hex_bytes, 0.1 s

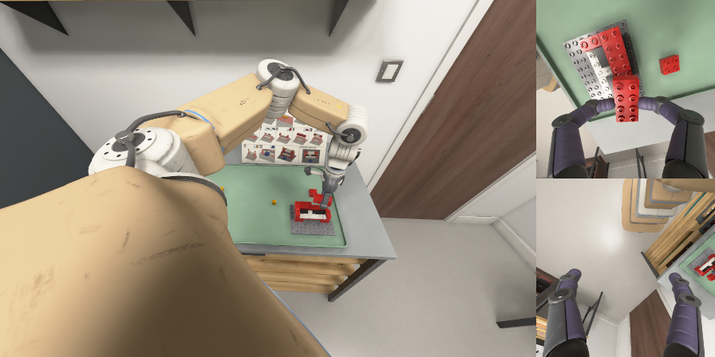R 331 195 -109, 0 100 0, -53 0 85, 126, tips 0 -74 146, 0 74 147. L 196 521 393, -1 100 1, 31 -1 95, 28, tips 0 24 130, 0 -20 130. Base. Head 58 46. Camera 614, 0 72 70, 100 0 0

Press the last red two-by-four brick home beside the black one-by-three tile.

8008008008008008000008008008008008008007E8802885805804703E63800800800800800800800800800800800
